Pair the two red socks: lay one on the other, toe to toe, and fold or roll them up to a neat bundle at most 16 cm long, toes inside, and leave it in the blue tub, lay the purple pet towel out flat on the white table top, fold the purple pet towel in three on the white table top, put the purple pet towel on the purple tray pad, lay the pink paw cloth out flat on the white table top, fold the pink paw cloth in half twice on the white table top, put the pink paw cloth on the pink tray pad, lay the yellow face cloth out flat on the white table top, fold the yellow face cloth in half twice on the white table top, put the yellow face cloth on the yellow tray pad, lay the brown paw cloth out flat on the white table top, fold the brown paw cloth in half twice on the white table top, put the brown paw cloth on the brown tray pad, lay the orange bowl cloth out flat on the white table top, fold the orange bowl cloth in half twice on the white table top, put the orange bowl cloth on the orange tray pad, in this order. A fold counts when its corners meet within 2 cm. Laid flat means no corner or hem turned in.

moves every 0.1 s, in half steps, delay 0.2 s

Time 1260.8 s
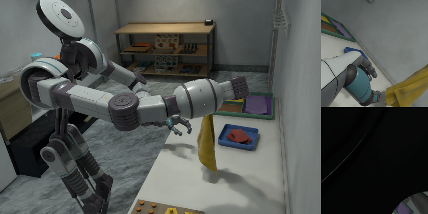C527 R546655556485591537466460585000t517549653i530560654m505563654e460625493 L518714595554526420417500444041t521473653i530411655m506412654e443692733

hold
hold
hold
hold
hold
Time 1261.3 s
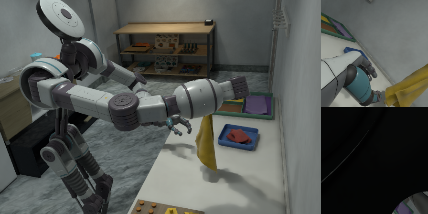C527 R546655556485591537466460585000t517549653i530560654m505563654e460625493 L518714595554526420417500444041t521473653i530411655m506412654e443692733

hold
hold
hold
hold
hold
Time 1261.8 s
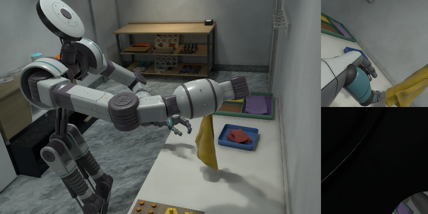C527 R546655556485591537466460585000t517549653i530560654m505563654e460625493 L518714595554526420417500444041t521473653i530411655m506412654e443692733

hold
hold
hold
hold
hold
